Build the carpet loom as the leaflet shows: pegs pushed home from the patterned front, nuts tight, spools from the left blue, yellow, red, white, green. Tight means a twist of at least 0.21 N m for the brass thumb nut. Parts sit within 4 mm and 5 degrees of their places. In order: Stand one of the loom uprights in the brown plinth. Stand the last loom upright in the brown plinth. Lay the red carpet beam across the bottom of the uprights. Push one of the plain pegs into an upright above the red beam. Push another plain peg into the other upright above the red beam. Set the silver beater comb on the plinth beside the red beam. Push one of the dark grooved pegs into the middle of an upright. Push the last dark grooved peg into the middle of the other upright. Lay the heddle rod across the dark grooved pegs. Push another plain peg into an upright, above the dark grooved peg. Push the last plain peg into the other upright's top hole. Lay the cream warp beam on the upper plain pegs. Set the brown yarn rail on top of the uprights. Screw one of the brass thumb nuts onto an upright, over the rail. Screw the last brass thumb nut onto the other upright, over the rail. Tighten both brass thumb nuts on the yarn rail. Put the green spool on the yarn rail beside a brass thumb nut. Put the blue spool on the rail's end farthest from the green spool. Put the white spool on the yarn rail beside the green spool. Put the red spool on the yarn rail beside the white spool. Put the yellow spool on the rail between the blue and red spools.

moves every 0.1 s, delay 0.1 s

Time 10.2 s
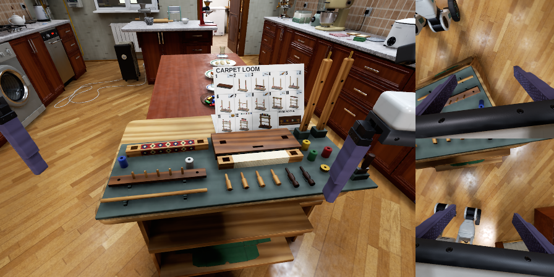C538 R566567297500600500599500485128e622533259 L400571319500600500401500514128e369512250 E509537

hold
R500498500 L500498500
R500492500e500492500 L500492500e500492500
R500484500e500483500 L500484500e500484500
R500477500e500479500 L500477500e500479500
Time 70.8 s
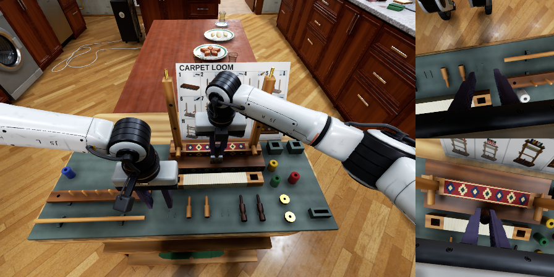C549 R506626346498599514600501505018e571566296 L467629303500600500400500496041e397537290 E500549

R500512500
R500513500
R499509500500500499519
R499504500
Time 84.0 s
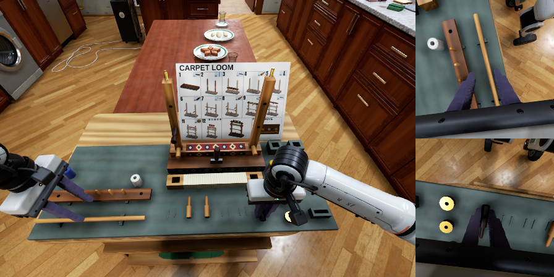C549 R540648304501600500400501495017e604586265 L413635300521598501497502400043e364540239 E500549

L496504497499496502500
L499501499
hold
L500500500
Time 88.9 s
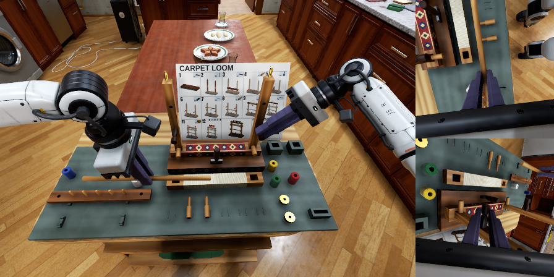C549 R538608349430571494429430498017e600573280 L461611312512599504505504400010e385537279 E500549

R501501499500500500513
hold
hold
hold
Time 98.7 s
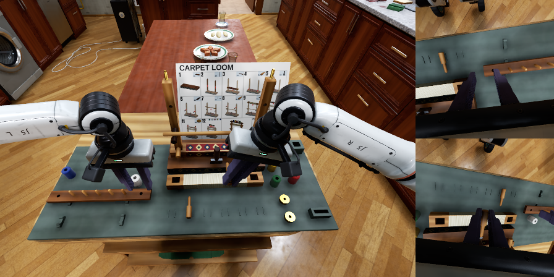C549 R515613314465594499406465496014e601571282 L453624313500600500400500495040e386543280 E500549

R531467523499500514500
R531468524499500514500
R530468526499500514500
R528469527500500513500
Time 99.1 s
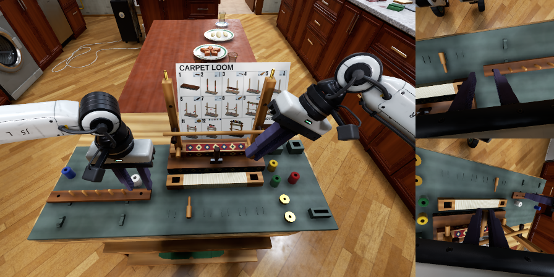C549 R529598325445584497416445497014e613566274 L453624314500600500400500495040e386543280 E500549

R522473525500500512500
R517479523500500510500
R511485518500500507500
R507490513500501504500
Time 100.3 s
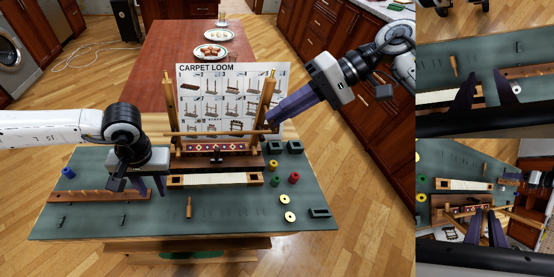C549 R539586341430571495429429497014e612562277 L464628310500600500400500495040e393545286 E500549

R500500508 L541516485
R500500508 L535516489
R500500508 L529516492
R500501506 L520514495
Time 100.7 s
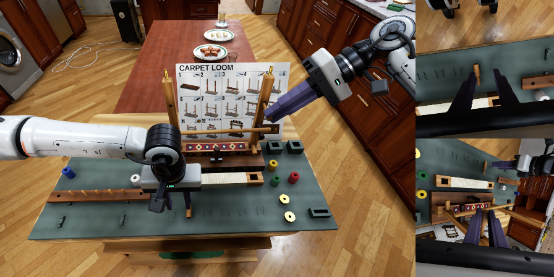C549 R539585344430571495429430497014e610561280 L481635304499600500400499495040e407551294 E500549

L512511497
L505506499
hold
hold
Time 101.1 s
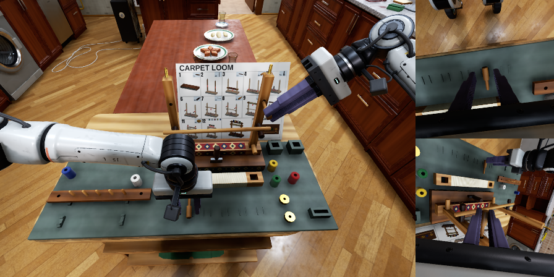C549 R539585345430571495429430497014e609561281 L486639303500600500400500495040e413555295 E500549

hold
R501501502
hold
L500499501
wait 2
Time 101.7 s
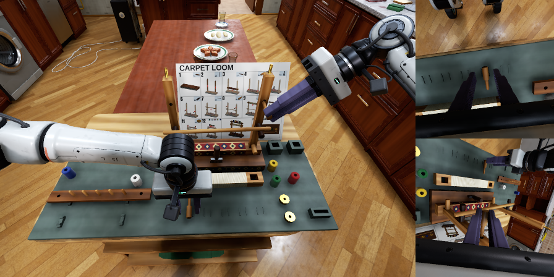C549 R539585345430571495429430497014e609561281 L486639303500600500400500495040e413555295 E500549

hold
R500500497 L500509500500501500500
R500500492 L500517500
R500499491 L500519501
R501498492 L499517501
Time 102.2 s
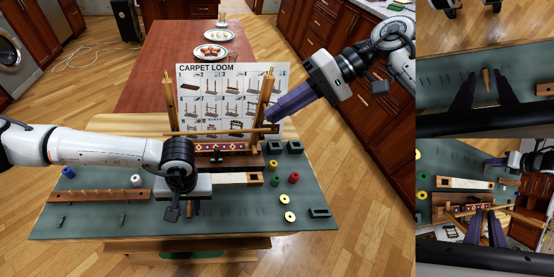C549 R539586343430571495429430497014e611561279 L486642303500600500400500496040e413556295 E500549

L499513500
R500500498 L499509501
L499505500
hold
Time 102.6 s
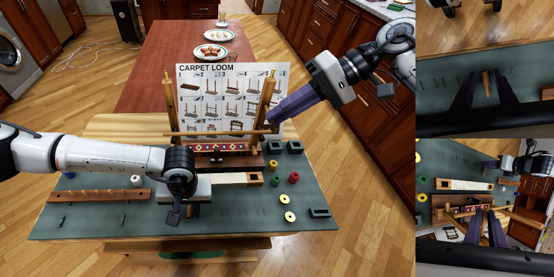C549 R539585340430571496429430497014e612562277 L485648303500600500400500496040e414559294 E500549

L500500500
L500500501500500500467
hold
hold
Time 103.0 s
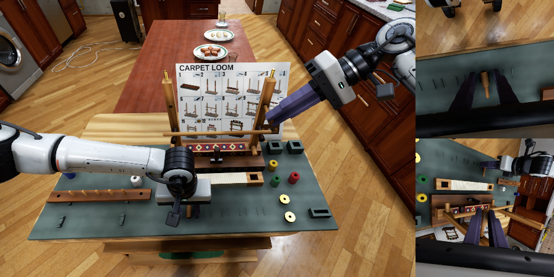C549 R539585340430571495429430497014e612562277 L485649303500600500400500496040e414559294 E500549

hold
hold
hold
hold
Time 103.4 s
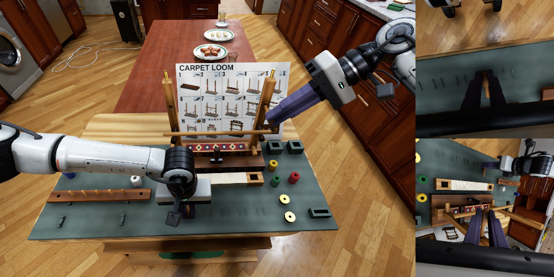C549 R539585340430571495429430497014e612562277 L485649303500600500400500496014e414559294 E500549

hold
R501500502499499500500 L500488500501500498500
R501500504 L500474501501500495500
R500500506499499500500 L499463506500500491500
R500500507 L498456511500500487500
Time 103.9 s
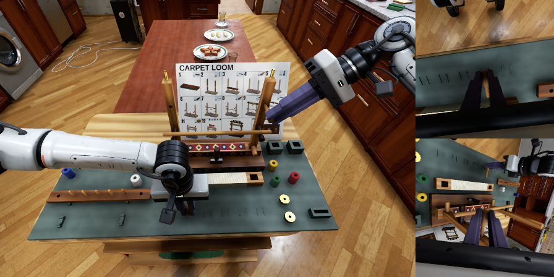C549 R539585342430571494429430497014e611561278 L485641304505600501400505496014e410557293 E500549

R500500508 L497453515500500484500
R500500508 L495453517500500483500
R500501506500501500500 L494454521500500483500
L492456523500500484500
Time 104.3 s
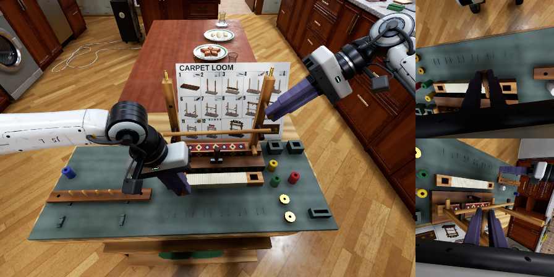C549 R539585345430571493429430497014e609560281 L483620311529596502404529496014e395549286 E500549

L491457526500500484500
L491458528500499484500
L490460530500499484500
L490463532501500484500e490496490
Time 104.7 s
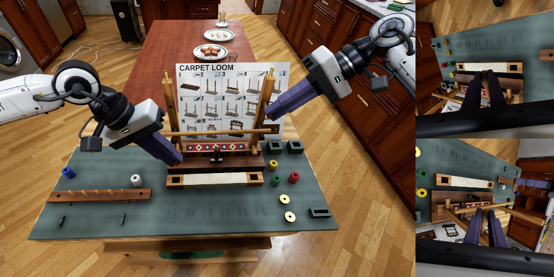C549 R539585345430571494429430497014e609561281 L479601322552586502415552495014e384545278 E500549

L492469529501500485500
L494474525500500488500
L496482519500500492500
L498489513500500495500
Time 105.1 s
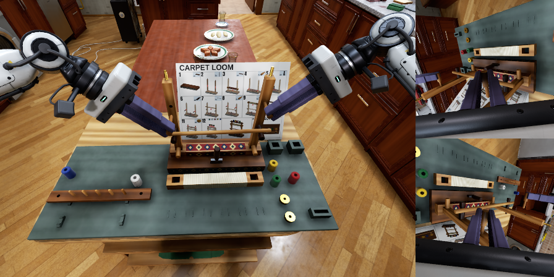C549 R539585345430571494429430497014e609560281 L476587334568573503427568496014e381545275 E500549

L499495507
L500498502500499499500
hold
hold
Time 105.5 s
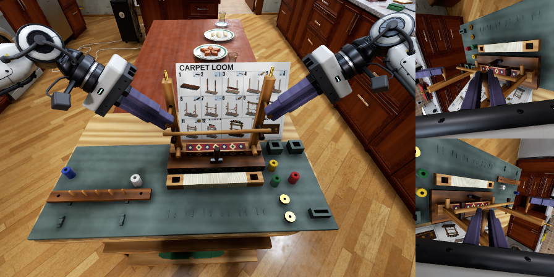C549 R539585345430571494429429497014e609560281 L475585337571571503430571495014e382545275 E500549

R499500508498500500500 L500502503
R498500514497500500500 L500502506
R498501514 L499501508
R500501511 L500500508
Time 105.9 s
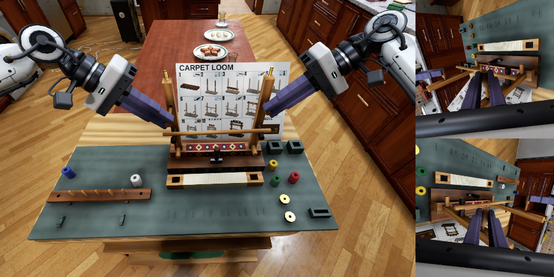C549 R539585349429570492430429499014e606559284 L475585338571571503430571495014e382545276 E500549

R501501504 L500500508
R501501499501500499515 L500500508
R501501498501500499514 L500500508
L500500507
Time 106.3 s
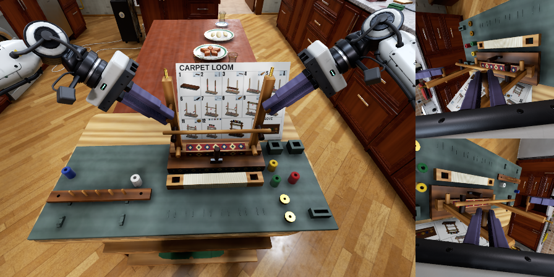C549 R539585350430571492429430498014e604558286 L475585342571571503430571495014e384546278 E500549

L500501506
hold
hold
hold
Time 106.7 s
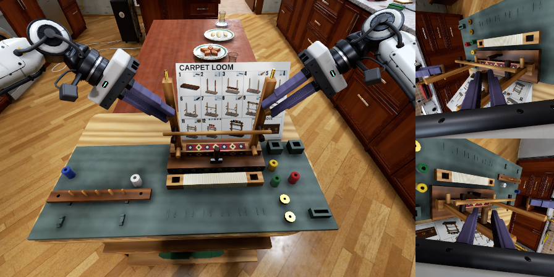C549 R539585350430571492429430498028e605559285 L475585344571571503430571495014e385546279 E500549

hold
R501499500
R507493500
R514488498502499500500
R517490488507494499500
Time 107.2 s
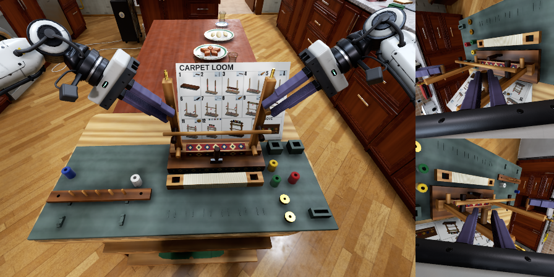C549 R540584350430571492429430498028e605558285 L475585344571571504430571495014e385546279 E500549

R515497476511489498504 L500500500
R509507468515485497500
R503515465518483496510
R494525466519480494500
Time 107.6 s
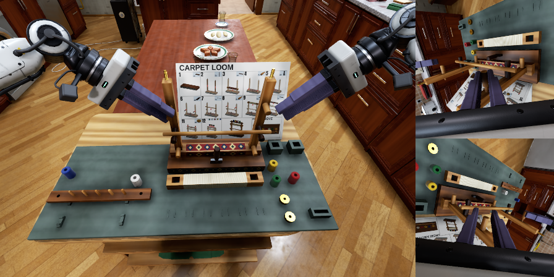C549 R546583341433574494429434476028e613559278 L475585344571571503430571495014e385546279 E500549

R486533469520478494506
R480538474521477494500
R477540479521477493507
R473540486520477492500
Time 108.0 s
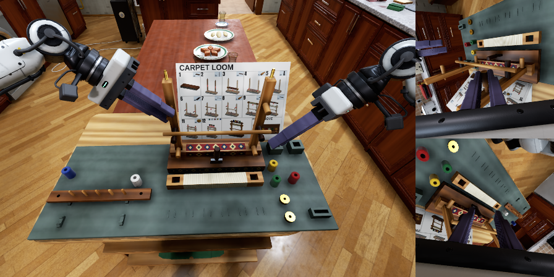C549 R541596327442581499438455436044e619564268 L475585344571571503430571495014e385546279 E500549

R471541492520477492505
R468542498519477491500
R465541503519477490500
R465538507518477490500
